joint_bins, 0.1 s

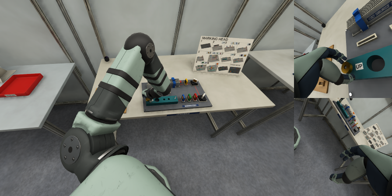R joints 149 36 -66 97 -69 -42 -80, 322 -485 182, 0 0 -100, 58 82 0, 51, tips 12 8 104, 20 71 105, 5 71 105, -8 34 56. L joints 123 11 13 109 51 1 64, 467 339 62, 0 0 -100, -26 -97 0, 41, tips 13 -13 104, 20 -66 105, 5 -66 105, -8 -34 55. Torso joints 778. Base. Head 40 52. Camera 112 46 654, 47 40 -78, 64 -76 0

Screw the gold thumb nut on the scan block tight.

128 128 128 128 128 128 128 162 128 128 128 128 128 128 128 128 128 128 128 128 119 126 132 104 140 95 148 129 128 128 128 128 128 128 128 128 128 128 128 128 128 128 128 128 128 128
